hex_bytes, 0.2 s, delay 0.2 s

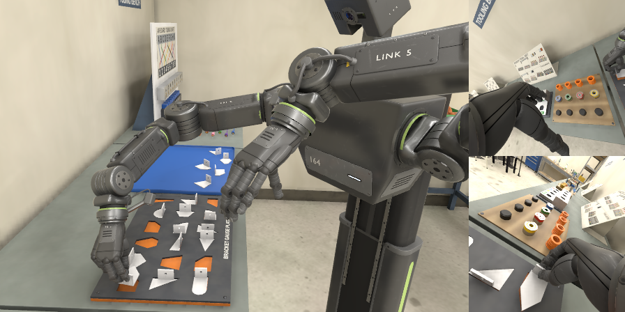R -218 515 621, 18 98 6, -6 7 -100, 0, tips 13 34 105, 19 45 105, 5 44 106, -8 36 47, -18 35 42. L 37 247 472, 0 100 0, 82 0 57, 81, tips 13 10 103, 18 -89 104, 3 -90 105, -11 -90 102, -24 -88 86. Base. Camera 571, 1 35 94, 100 -4 0

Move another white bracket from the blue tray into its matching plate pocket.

800800800800800800FFF800800800800800800800800800800800800800800800800800800800800800000800800800800800800800800800800800800800800800800800800
